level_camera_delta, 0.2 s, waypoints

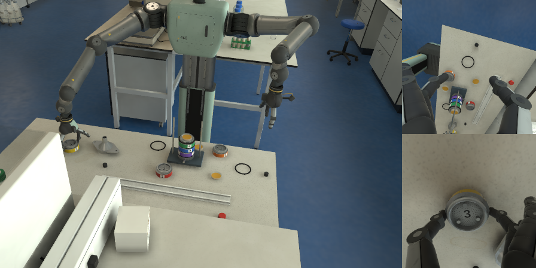R -606 1134 1441, -1 100 1, 56 0 83, 76, tips 0 -51 145, 23 99 132, 0 43 147, -23 99 132. L 374 848 1342, -1 100 1, 2 1 -100, 79, tips 0 49 145, 23 -102 129, 0 -48 147, -23 -100 131. Base. Camera 1162, 4 58 81, 100 -7 0

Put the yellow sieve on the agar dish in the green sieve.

R500493500500500500485t500524497i500494505m500468493r500494505 L500500500500500500501t500500500i500500500m500499500r500497497 B500500500
